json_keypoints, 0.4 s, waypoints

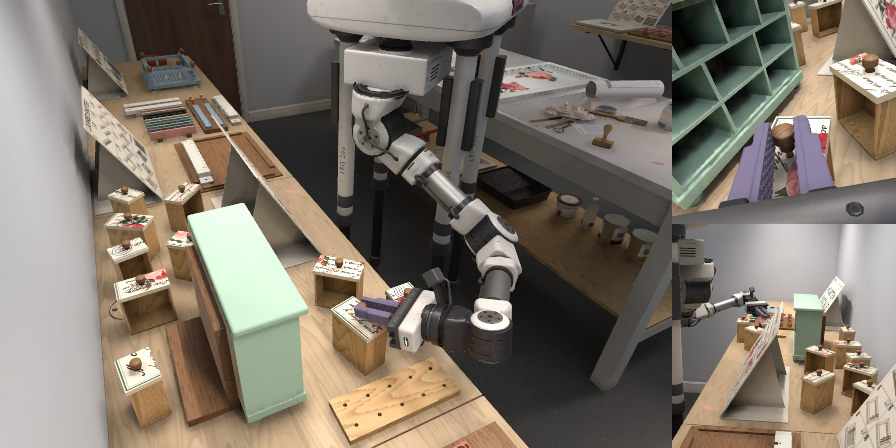R 642 159 131, -4 -98 -21, -100 4 0, 16. Base. Camera 1205 406 718, -73 -40 -55, -48 88 0
{"arm": {"points": [646.6, 276.2, 155.9, 659.9, 158.2, 131.1, 623.5, 159.7, 131.0]}, "base": [0.0, 0.0, 0.000]}

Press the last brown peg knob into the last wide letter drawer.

{"arm": {"points": [646.2, 274.9, 153.3, 651.5, 157.2, 128.5, 631.2, 158.1, 128.4]}}
